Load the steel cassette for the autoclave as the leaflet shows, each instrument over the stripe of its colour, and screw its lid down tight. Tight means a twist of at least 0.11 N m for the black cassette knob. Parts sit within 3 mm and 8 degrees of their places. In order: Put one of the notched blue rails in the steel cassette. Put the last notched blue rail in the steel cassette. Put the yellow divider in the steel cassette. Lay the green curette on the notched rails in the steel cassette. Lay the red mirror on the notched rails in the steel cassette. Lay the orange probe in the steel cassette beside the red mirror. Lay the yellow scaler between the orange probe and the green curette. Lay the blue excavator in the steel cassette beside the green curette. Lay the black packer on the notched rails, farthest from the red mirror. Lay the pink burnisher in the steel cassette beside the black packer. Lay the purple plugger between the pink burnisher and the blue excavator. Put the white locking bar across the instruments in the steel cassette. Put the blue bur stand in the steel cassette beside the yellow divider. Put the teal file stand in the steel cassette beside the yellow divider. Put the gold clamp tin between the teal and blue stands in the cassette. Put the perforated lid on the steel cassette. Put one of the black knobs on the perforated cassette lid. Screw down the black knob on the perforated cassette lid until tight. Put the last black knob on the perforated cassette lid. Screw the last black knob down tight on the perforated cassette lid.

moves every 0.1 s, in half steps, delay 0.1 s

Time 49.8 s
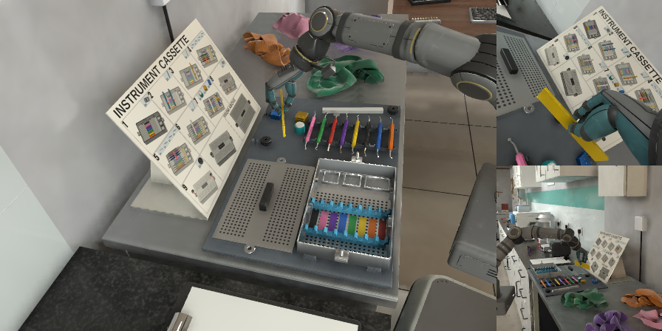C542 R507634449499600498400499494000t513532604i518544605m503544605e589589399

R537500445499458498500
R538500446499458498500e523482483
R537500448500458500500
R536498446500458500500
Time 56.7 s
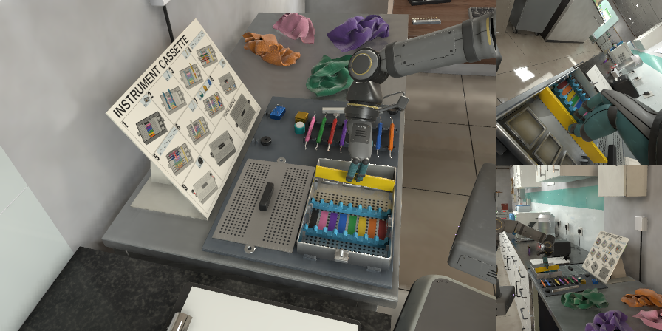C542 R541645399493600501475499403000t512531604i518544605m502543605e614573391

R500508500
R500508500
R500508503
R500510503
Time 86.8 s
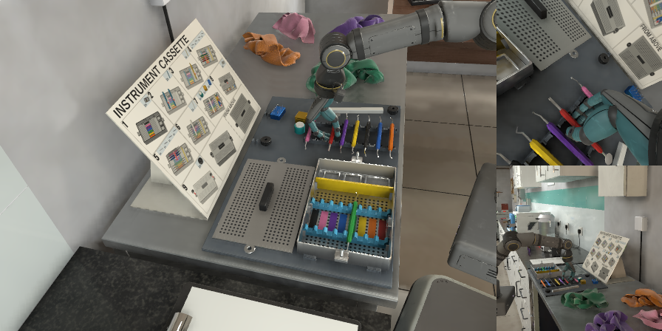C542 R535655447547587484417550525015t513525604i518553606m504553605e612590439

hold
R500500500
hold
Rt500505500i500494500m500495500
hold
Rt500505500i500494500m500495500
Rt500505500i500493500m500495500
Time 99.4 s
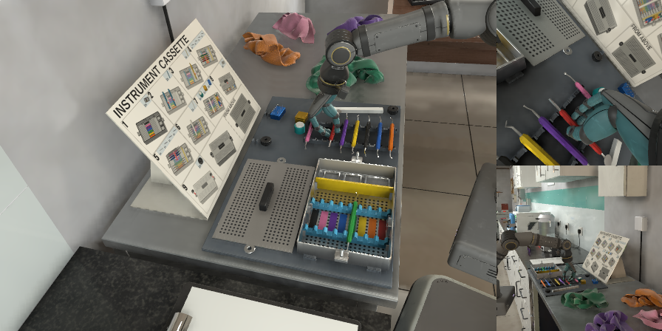C542 R536655451542589485415545526010t513528604i518550606m503551605e615588439

Rt501500500i499500500m500495500
Rt500502499i499498499m500499499
Rt501507498i499496498m500499499
Rt501512497i500493498m500499499
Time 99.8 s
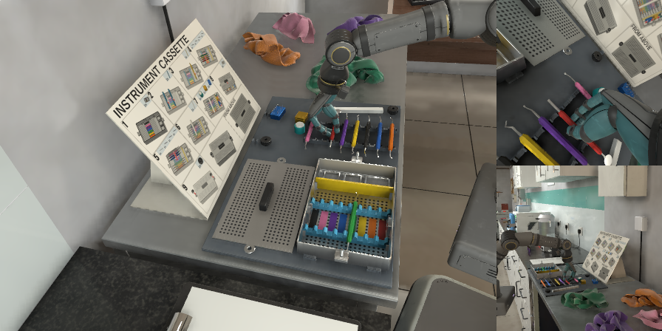C542 R536655451542589485415545526007t513528605i517548605m503548605e615588439

Rt501513496i500493498m500497499
Rt501511496
Rt501511496i499492497m501496498
R500498500
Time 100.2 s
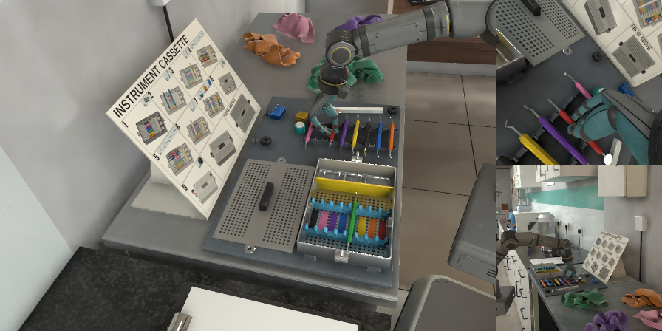C542 R536655451542589485415545526005t513530604i518547606m503548605e615588439

R500492500
R500486500
R500480500
R501478502
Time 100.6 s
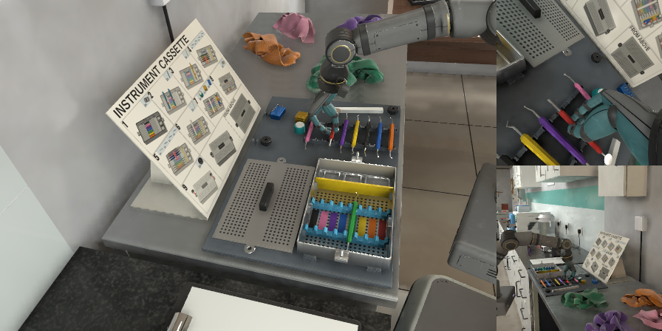C542 R536654451542589485415545526005t513530604i517547605m504548605e615588439

R501482502
hold
hold
hold
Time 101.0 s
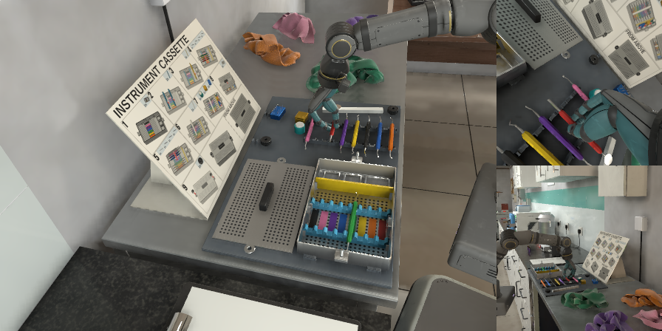C542 R536651451542589485415545526005t513530604i517547605m504548605e616587438

hold
R502484493
R505470485
R509454471
R512448458
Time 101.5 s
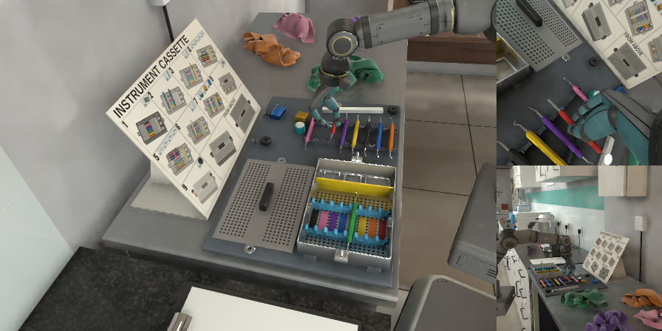C542 R537648450542589485415545526005t513530604i517547605m504548605e616586437

R512458443499502498500
R511472430499502496500
R511482420498502494500
R511486417498500494500
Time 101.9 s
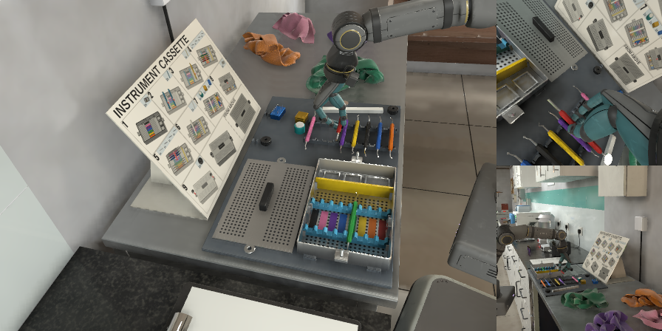C542 R539642440543589485415546527005t513530604i517547605m504548605e618582432

R510490416498500494500t500511497i500492497
R508494414498500494500e501488476
R508496414
R508498414498500494500
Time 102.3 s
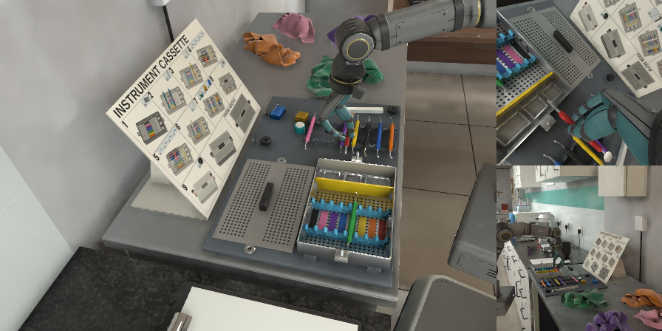C542 R540640425546587484417549526005t512530605i518547605m504548605e619578427

R510498416
R508500414498500494500
R507500415
R507500415498502494500
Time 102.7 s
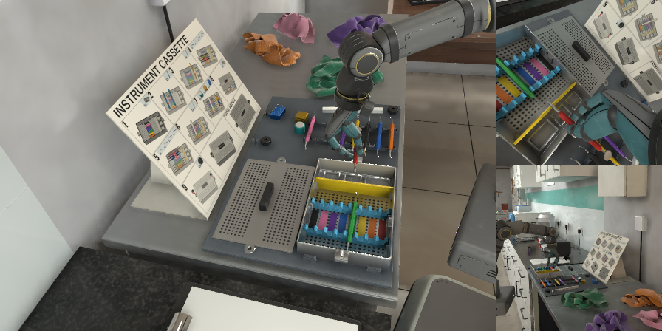C542 R542640410549586483418551526005t512530605i518546605m504548605e618576422

R506500414
R506500414496500495500
R506502414497500497500
R506504414497500497500e478504487
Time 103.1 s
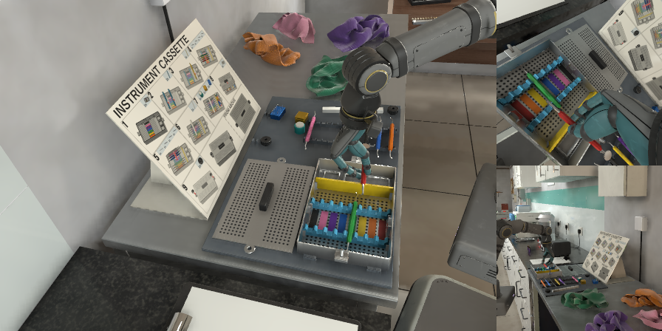C542 R543640395551584482420554526005t512530605i518546605m504548605e616576418

R508508414e476506487
R508514414499500498500
R509520418
R507524425
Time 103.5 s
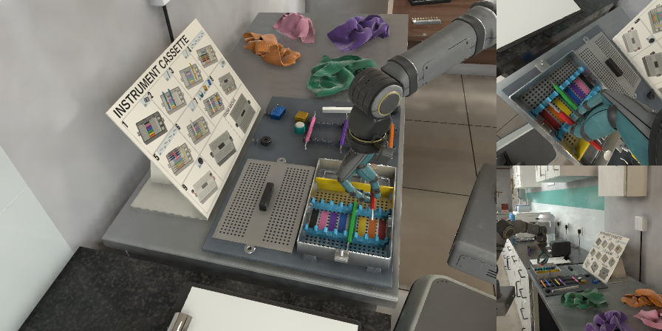C542 R544642380552583481421555526005t512530605i518546605m504548605e613576416

R507528444
R504528465
R504520483t502512496i500494498m499497499
hold
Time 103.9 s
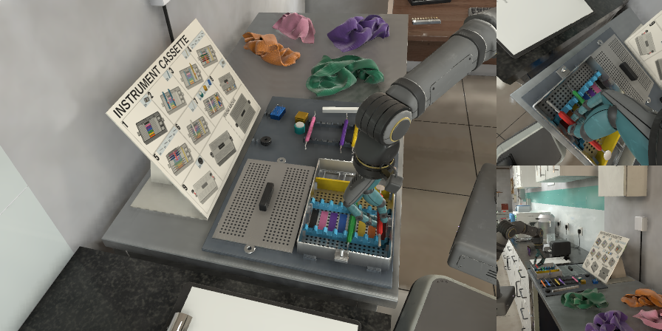C542 R545647371552583481421555526005t512530605i518546605m504548605e609577413

R500504500
hold
hold
hold
R501500502
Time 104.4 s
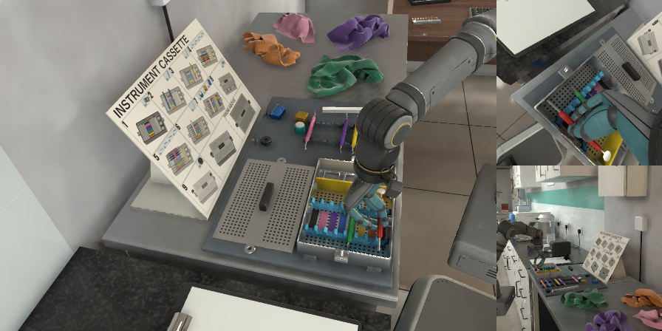C542 R545648370552583481421555525005t512530605i519547605m503548605e608578413

R503502500503502500500
R503504500
R503506500504502499500
R503506503503502500500
R503506503503502500500
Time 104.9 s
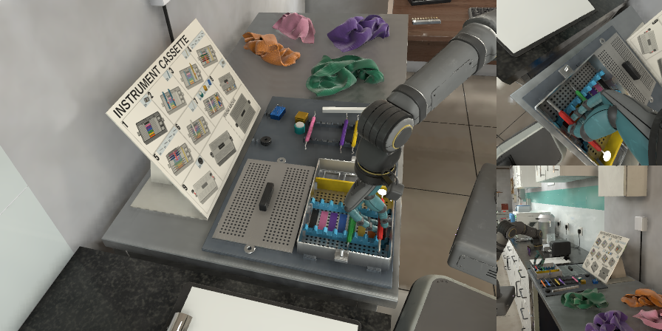C542 R545648370552584482421555527005t512530605i519547605m503548605e608577412

R503506503504502502500
R501506502506502500500
R503506500
R504506502
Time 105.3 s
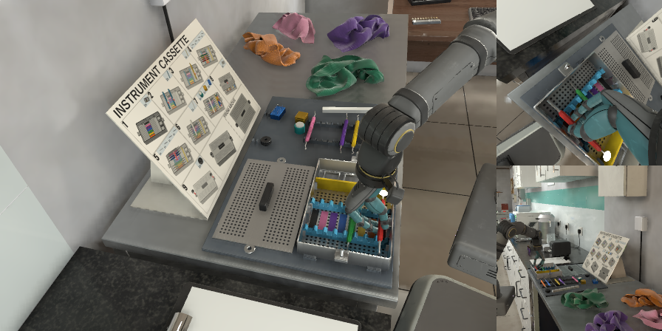C542 R546650370551584483421554529005t512530605i519547605m503548605e608577412

R504508502
R501508502
R501506502
R501506502
